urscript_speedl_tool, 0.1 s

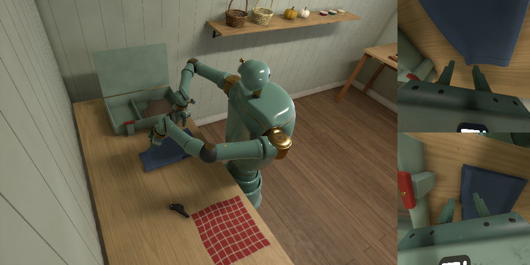R -17 1009 1095, 0 100 -1, 79 0 -62, 43. L -172 1008 896, -40 91 14, 0 16 -99, 43. Base. Camera 1103, 7 70 71, 100 -10 0

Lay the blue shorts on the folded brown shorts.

speedl(in_tool([-0.105, -0.013, -0.029, -0.03, -0.02, -1.16]), a=5) # right
rq_move(150) # right
speedl(in_tool([0.133, -0.029, -0.078, 0.13, 0.39, 1.14]), a=5) # left
rq_move(150) # left
set_base([0.000, 0.000, 0.00])
